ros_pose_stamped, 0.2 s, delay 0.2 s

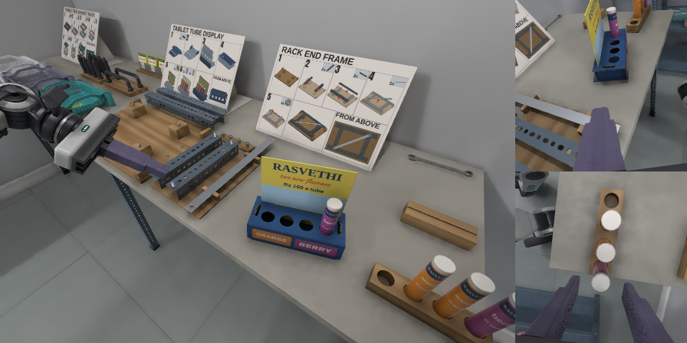R 342 -299 173, 0 0 -100, 93 -37 0, 58. L 471 301 139, 17 -80 -57, -99 -14 -10, 0. Base. Camera 152 18 472, 73 16 -67, 22 -98 0
right_pose: {position: {x: 0.3415, y: -0.2990, z: 0.1734}, orientation: {x: -0.829, y: -0.560, z: -0.002, w: 0.001}}
right_gripper: {position: 0.0576}
left_pose: {position: {x: 0.4713, y: 0.3005, z: 0.1386}, orientation: {x: 0.653, y: -0.599, z: 0.377, w: 0.268}}
left_gripper: {position: 0.0000}
base: {forward: 0.0000, left: 0.0000, turn_left: 0.000}

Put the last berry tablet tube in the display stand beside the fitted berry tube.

right_pose: {position: {x: 0.3418, y: -0.3001, z: 0.1607}, orientation: {x: -0.829, y: -0.560, z: 0.001, w: 0.002}}
right_gripper: {position: 0.0446}
base: {forward: -0.0001, left: -0.0001, turn_left: 0.000}
